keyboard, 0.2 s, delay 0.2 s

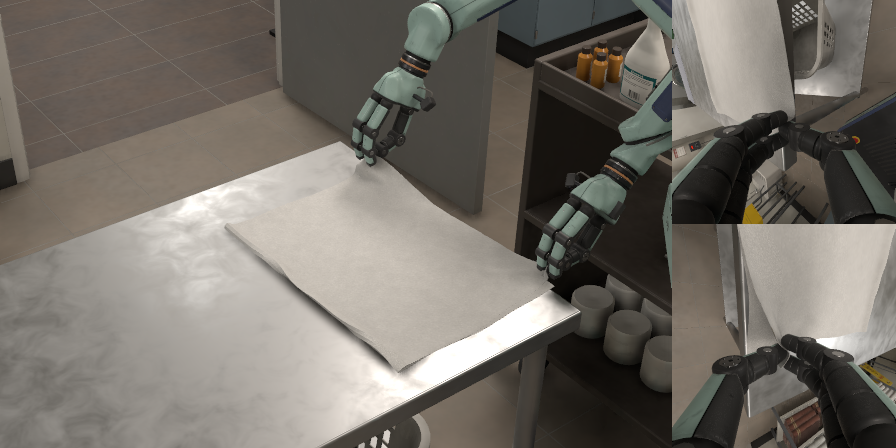R 66 1136 1889, -43 85 -30, -70 -52 -49, 0, tips 0 -7 177, 15 5 179, -15 9 178. L 376 1169 1566, -58 71 -41, 57 71 41, 0, tips 0 4 176, 15 -4 178, -15 -4 177. Camera 1191, 0 57 82, 100 0 0

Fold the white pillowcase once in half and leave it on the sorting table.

L> a5 f3 s2 z53 thumb 0 9 0 index 0 -7 -1 middle 0 -5 0
